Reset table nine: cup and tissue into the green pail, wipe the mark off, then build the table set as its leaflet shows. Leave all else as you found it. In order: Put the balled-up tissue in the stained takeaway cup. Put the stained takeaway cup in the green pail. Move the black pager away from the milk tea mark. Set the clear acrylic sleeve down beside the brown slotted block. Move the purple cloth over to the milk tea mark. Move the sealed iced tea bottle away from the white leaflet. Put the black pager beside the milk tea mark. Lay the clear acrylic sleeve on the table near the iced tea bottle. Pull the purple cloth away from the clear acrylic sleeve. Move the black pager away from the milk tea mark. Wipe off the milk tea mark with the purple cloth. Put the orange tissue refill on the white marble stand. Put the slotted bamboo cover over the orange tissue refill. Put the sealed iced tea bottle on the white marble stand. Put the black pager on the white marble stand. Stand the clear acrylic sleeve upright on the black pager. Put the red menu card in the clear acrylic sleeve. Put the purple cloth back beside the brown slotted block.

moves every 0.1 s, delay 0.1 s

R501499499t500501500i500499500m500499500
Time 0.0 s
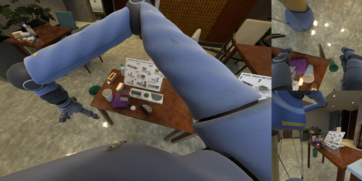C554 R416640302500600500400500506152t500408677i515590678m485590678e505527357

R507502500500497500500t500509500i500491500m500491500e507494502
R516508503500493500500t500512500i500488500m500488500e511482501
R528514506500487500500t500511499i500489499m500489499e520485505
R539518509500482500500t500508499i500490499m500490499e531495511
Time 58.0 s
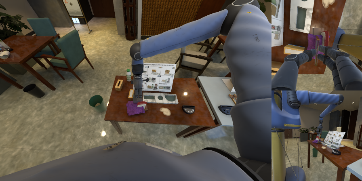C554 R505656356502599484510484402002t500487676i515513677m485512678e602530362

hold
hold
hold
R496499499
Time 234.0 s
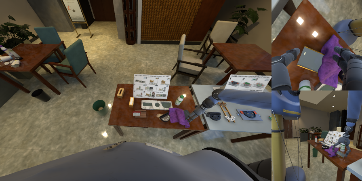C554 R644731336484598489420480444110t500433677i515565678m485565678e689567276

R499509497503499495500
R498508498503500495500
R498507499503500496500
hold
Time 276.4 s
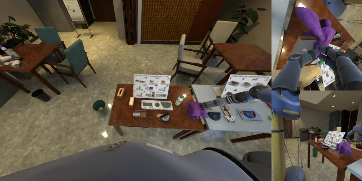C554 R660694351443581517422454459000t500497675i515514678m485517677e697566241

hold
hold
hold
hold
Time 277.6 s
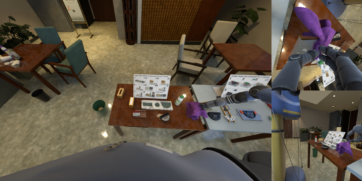C554 R660694351443581517422454459000t500497675i515514678m485517677e697566241

R498506499
R497514499
R495517498
R492516497
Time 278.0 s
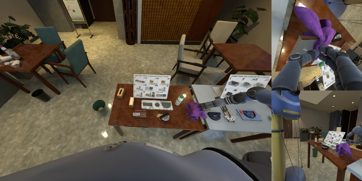C554 R659699351443581517422454458000t500497675i515514678m485517677e696568242

R487513495
R482509494
R480508493
R480508494e499504503
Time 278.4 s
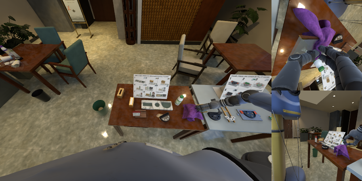C554 R653705350443581517422454459000t500497675i515514678m485517677e696570243

R481509495e499504505
R481509496
R481511495
R482511495
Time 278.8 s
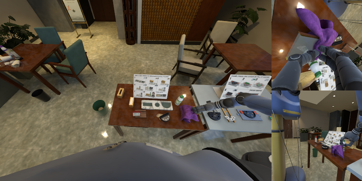C554 R645710348443581517422454458000t500497675i515514678m485517677e696572244

R484510495
R486508496
R491504497
hold
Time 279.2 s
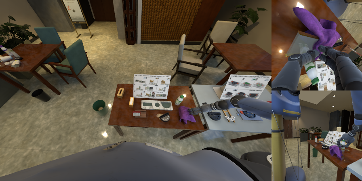C554 R639715346443581517422454459000t500497675i515514678m485517677e695574245

hold
hold
hold
hold
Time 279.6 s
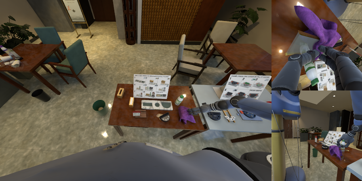C554 R639715346443581517422454459000t500497675i515514678m485517677e695575245

hold
hold
hold
hold
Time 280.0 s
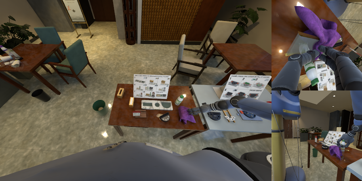C554 R639715346443581517422454459000t500497675i515514678m485517677e695575245

R493498498499500497500
R486497497497501494500
R479495496496501490500
R474494495496500486500
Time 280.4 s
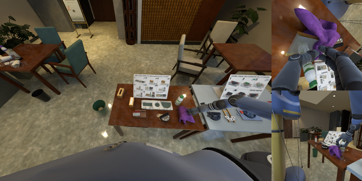C554 R636715346447583516419456460000t500497675i515514678m485517677e695575245

R471493494495500484500
R471494494495500484500
R474495495495500485500
R478496496495500486500
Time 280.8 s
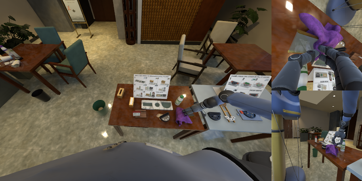C554 R625713343469595510411475463000t500497675i515514678m485517676e694577250

R485499498496500489500
R492501499497500492500
R499506499497500493500
R504512499497500492500
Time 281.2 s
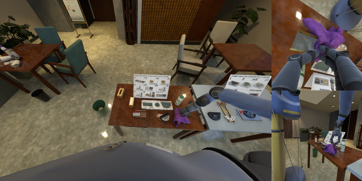C554 R620714342484599505408487464000t500497675i515514678m485517676e692582258

R508516500497500491500e493511518
R510517501498500491500e493510517
R510515502498500492500
R509513500498500494500
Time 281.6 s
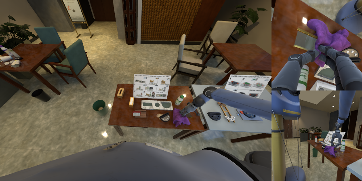C554 R624721343494600502407495464000t500497675i515514678m485517676e689587265

R510511500499501496500
R509509500
R509509501
R509508502
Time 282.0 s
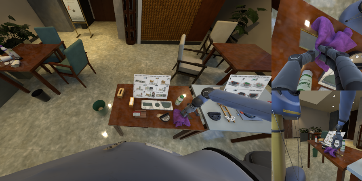C554 R629727343500600500406500465000t500497675i515514678m485517676e688590267

R510508502
R509507501
R505504500
hold
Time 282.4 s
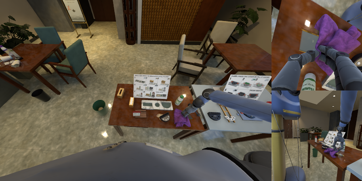C554 R633731344500600500406500465000t500497675i515514678m485517676e687591267

R499499499
hold
hold
R499496499t500519489i500482492
R499492499t500507494i500491495m500494498
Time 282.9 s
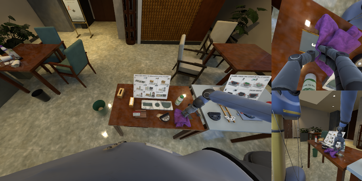C554 R634731344500600500406500465000t500497675i515514678m485517676e687591267

R499484499t500484500i500508499m500508501
R498476499t500468501i500520500m500518502
R495471498t500469502i500523501m500520502
R490471494500502500500t500478501
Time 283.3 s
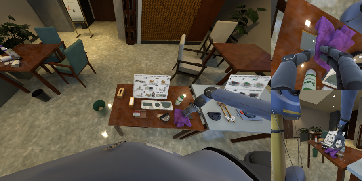C554 R633725344500600500406500465016t500483675i515520677m485523677e688588265

R481477488500506500500t500492500i500507500m500505500
R473483483500510500500i500501500m500501500
R469486480499511500500
R468488479499511500500
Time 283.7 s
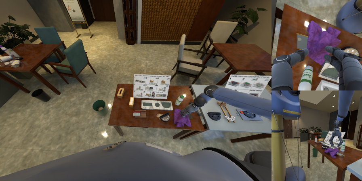C554 R624715338500600501403500475051t500463676i515536678m485536678e690585264

R468489479499510500500e499501504
R469489480500510500500
R474490483500509500500
R481493487499506500500
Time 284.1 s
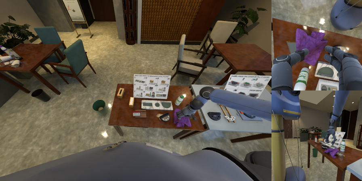C554 R612710329501600501400501491050t500463676i515536678m485536678e689586265

R489496493499503500500
hold
hold
hold
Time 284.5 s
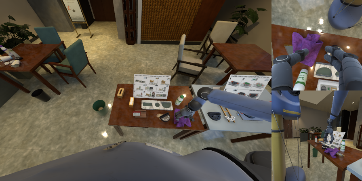C554 R608709327501600500400501495050t500463676i515536678m485536678e689587267

R495508499500505498500t500503500i500496500m500496500
R491518500500510495500t500511500i500490500m500490500
R489524500499512493500t500505499i500496499m500496499
R489526500499514493500t500501500i500498500m500498500
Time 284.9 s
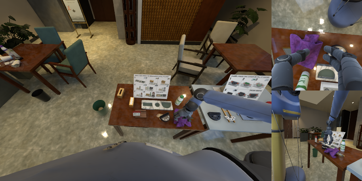C553 R606715328505600499400505505039t500469676i515530678m485530678e686591270

R489526499500513493500t500501500i500499500m500499500e485517525
R491523499500510494500t500510498i500492499m500493499e486510526
R495519500500506496500t500502500i500498500m500498500e491507516
R497516499
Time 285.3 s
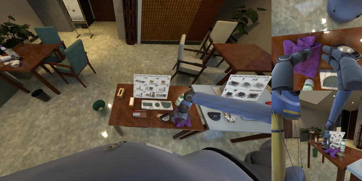C554 R602726327513599497403513522030t500474675i515526677m485526677e679600281

R498515498t500506499i500494499m500494499
R499515498t500501501i500499501m500499501
R499514499t500504499i500496499m500497499
R499512499t500497502i500502501m500502501
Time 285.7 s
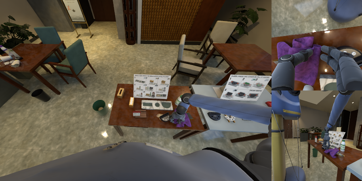C554 R602734327514599496404514523026t500476676i515524678m485524677e677603283

R499507499t500498501
hold
hold
Rt500499500
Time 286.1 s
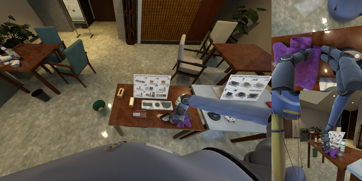C554 R602737327514599496404514523028t500474676i515525678m485525678e676605283

hold
Rt500504500i500496500m500496500
R499500501500500502500i500495500
R500501502501500504500t500505500i500495500m500495500
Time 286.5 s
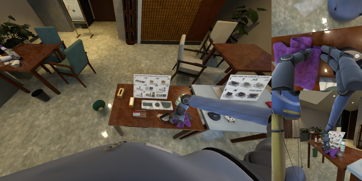C554 R602737327513599497404514523026t500475676i515523678m485524678e676605283

R500501502501500504500t500505500i500495500m500495500
R500501501501500503500t500505500i500495500m500495500
Rt500505500i500495500m500495500
Rt500505500i500495500m500495500
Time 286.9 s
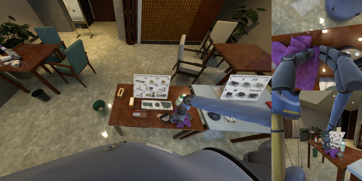C554 R602738329509600497403509523016t500480677i515518678m485519678e678604280

Rt500505500i500495500m500495500
Rt500505500i500494500m500495500
Rt500506500i500494500m500494500
Rt500501499i500494499m500494499
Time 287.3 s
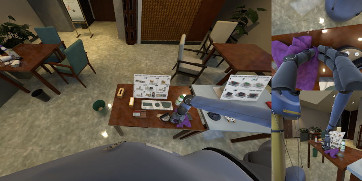C554 R603738329509600498403509523007t500484677i515512679m485514679e678604280

Rt500501499i500493499m500493499
Ri500493499m500492499
hold
Rm500495498
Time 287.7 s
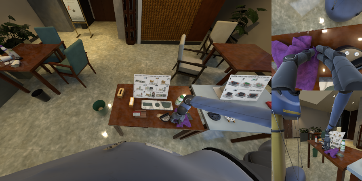C554 R602738329508600498403509523004t500483677i515507679m485512679e678604280

Rt500511496i500493497m500491496
Rt500519491i500486493m500484492
Rt500525488i500482490m500479490
hold
Rm500481491
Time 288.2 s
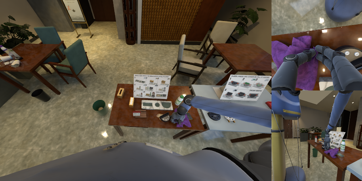C554 R602738329508600498403509523000t500486676i515504678m485508678e678604280

hold
hold
hold
R499492499
R499485499
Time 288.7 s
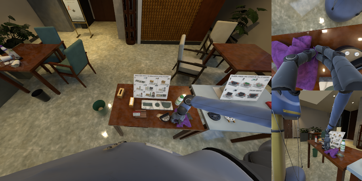C554 R602738329508600498403509523000t500486676i515504678m485508678e678604280

R499482500
R500481500500499500500
R503477502500494502500m500482491
R507474503500490503500
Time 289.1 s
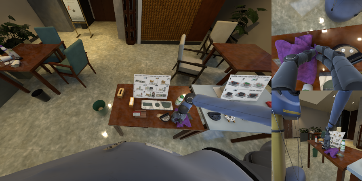C554 R603731329508600498403508522000t500487676i515504678m485508678e680601279

R509472503500487504500
R510472505500487504500e514475486
R512473506500488504500
R515475507500490503500
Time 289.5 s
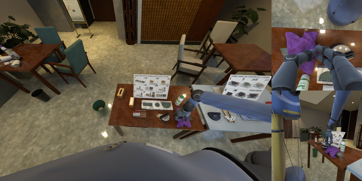C554 R606719331503600500400503504000t500487676i515504678m485508678e685592274

R518477507
R520480507
R522482509
R523482509
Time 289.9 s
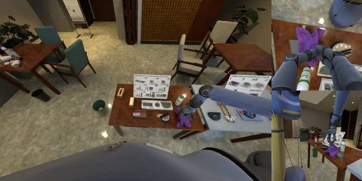C554 R613711333500600500400500495000t500487676i515504678m485508678e689584268

R522483508
R522483508
R519485507
R515488506
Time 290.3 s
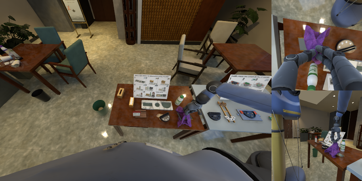C554 R625703338500600500400500496000t500487676i515504678m485508678e691578264

R508493503
R502496500
hold
hold
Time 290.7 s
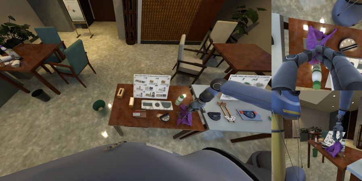C554 R629700340500600499400500496000t500487676i515504678m485508678e692576262

hold
hold
hold
hold
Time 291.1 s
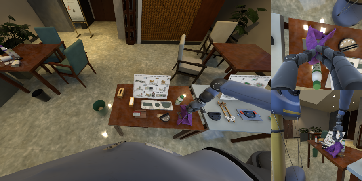C554 R629700340500600500400500496000t500487676i515504678m485508678e692576262

hold
hold
hold
hold
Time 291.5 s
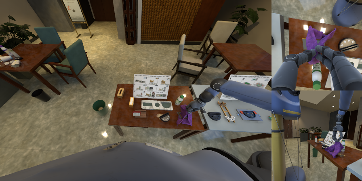C554 R629700340500600500400500496000t500487676i515504678m485508678e692576262

hold
hold
hold
hold
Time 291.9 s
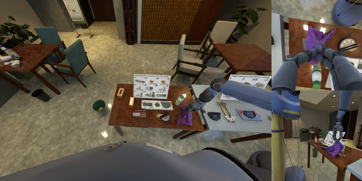C554 R629700340500600500400500496000t500487676i515504678m485508678e692576262

hold
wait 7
R500499500
R509501500500500503500
R519504501500500507500
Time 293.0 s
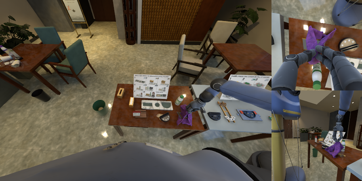C554 R630700340500600500400500495000t500487676i515504678m485508678e692576262

R526506500500500509500
R529506500500501509500
R528506501501501509500
R527508501501501509500
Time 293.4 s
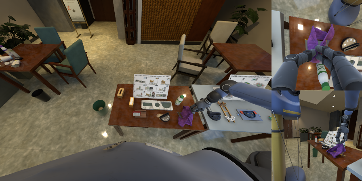C554 R641703341487599499401487496000t500487676i515504678m485508678e694573255

R525510501500501509500
R523511501500501508500
R520514501501501507500
R518516500501500507500
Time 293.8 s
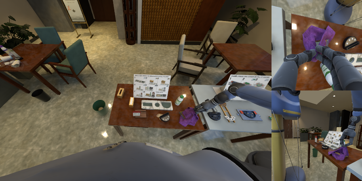C554 R650708342475597499403475497000t500487676i515504678m485508678e695572251

R517516500500500507500e498506507
R516517500500501507500
R516516501501501506500
R515517500500501506500
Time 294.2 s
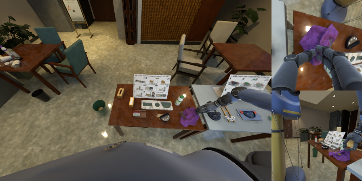C554 R659717343463593499407463498000t500487675i515505678m485508678e694574252

R513516501500501506500
R511515501501500504500
R509513500
R507512499500501500500
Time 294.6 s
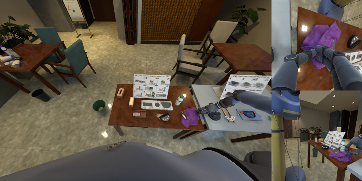C554 R664724343456590499410456499000t500488675i515505678m485508678e693579255

R506512499
R505513500
R504513500
R504511500
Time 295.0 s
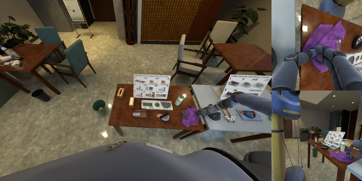C554 R667731344456590499410456499000t500488675i515505678m485508678e691583258

hold
R500501499
hold
hold
R499497499t500519491i500484492m500483492
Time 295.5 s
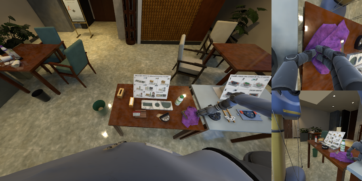C554 R669734344456590500410456499000t500488675i515505678m485508678e691585259

R499495499t500502499i500503500m500501499
R499488499500499498500t500466505i500531505m500537504
R498481499500498496500t500444502i500562502m500558501
R496475500501497494500t500448501m500552500
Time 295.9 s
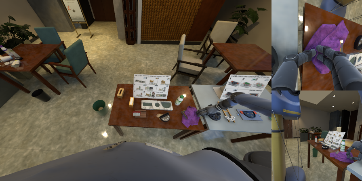C554 R669732344457590499410457499009t500482677i515512679m485515680e691583258

R492472500501497493500t500466497
R488476499501496491500t500470495i500519496m500517496
R480482500501495488500t500475494
R471487500501494486500t500492498
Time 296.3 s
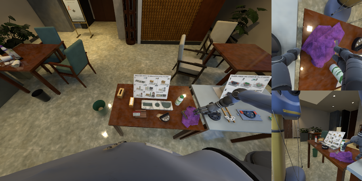C554 R666722344467594499406467494116t500428677i515567680m485567680e694577254

R466489500501494485500t500503501e499498509
R465490500501494486500t500508502m500501500
R468490500501494487500
R474492499501495489500
